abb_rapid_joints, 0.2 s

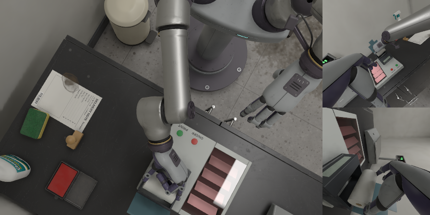R joints -22 50 56 6 19 -90, 772 -16 1059, 80 -9 -59, 17 98 8, 54, tips 17 -2 137, 27 106 140, 6 32 78, -11 28 71. L joints -40 7 91 -33 62 30, 449 118 1202, 0 0 -100, -97 24 0, 106, tips 17 12 136, 28 -115 137, 5 -116 138, -18 -116 134. Camera 631 -78 1888, -9 -3 -100, -38 92 0
T_ROB_R: MoveAbsJ [-22.2,49.7,56.1,6.3,19.5,-89.8], vmax, fine, tool0;
T_ROB_R: g_MoveTo 54.4;
T_ROB_R: Set_thumb [17.0,-2.0,137.4];
T_ROB_R: Set_index [27.5,105.7,139.6];
T_ROB_R: Set_middle [5.5,32.1,78.5];
T_ROB_R: Set_ring [-11.0,28.0,70.5];
T_ROB_L: MoveAbsJ [-40.0,7.1,90.7,-33.0,62.2,30.1], vmax, fine, tool0;
T_ROB_L: g_MoveTo 105.6;
T_ROB_L: Set_thumb [16.5,12.1,135.8];
T_ROB_L: Set_index [28.4,-114.9,137.3];
T_ROB_L: Set_middle [5.5,-115.6,137.8];
T_ROB_L: Set_ring [-17.6,-116.0,133.8];

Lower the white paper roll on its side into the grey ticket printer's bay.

T_ROB_R: MoveAbsJ [-22.5,50.9,55.0,5.6,18.2,-89.2], vmax, fine, tool0;
T_ROB_R: g_MoveTo 38.9;
T_ROB_R: Set_thumb [17.6,17.8,138.5];
T_ROB_R: Set_index [26.5,87.4,141.5];
T_ROB_R: Set_middle [5.5,32.2,78.4];
T_ROB_R: Set_ring [-11.0,28.3,69.9];
T_ROB_L: MoveAbsJ [-40.0,7.1,90.7,-32.9,62.2,30.1], vmax, fine, tool0;
